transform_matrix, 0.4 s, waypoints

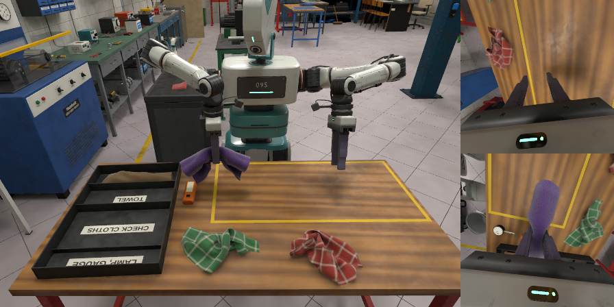R 466 -179 997, 0 0 -100, 100 6 0, 26. L 493 240 981, 34 0 -94, -94 0 -34, 50. Base. Camera 1299 -106 1535, -85 -2 -53, -1 100 -2
right matrix: -0.064 0.998 -0.001 0.466 0.998 0.064 0.005 -0.179 0.005 0.000 -1.000 0.997; gripper: 0.026
left matrix: 0.001 -0.939 0.344 0.493 -1.000 0.000 0.001 0.240 -0.001 -0.344 -0.939 0.981; gripper: 0.050
base: 0.000 0.000 0.000

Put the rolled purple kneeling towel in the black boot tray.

right matrix: -0.055 0.998 0.002 0.491 0.998 0.055 -0.003 -0.339 -0.003 0.002 -1.000 0.998; gripper: 0.024
left matrix: 0.001 -0.939 0.344 0.493 -1.000 0.000 0.002 0.240 -0.002 -0.344 -0.939 0.982
